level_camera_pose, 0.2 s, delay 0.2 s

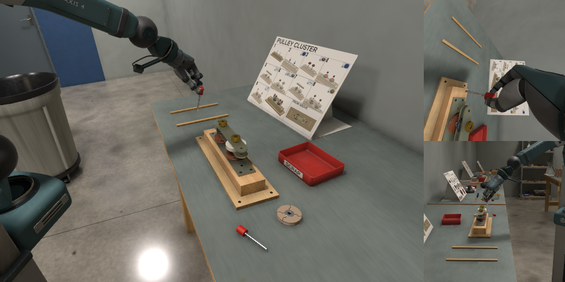R -59 295 817, 49 86 -16, 31 0 95, 4, tips 15 33 124, 16 60 125, 7 45 63. Base. Camera 505, -3 51 86, 100 7 0
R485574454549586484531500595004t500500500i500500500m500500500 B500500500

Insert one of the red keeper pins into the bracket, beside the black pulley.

R489573451557580484527501596000t501514495i502486495m500499500
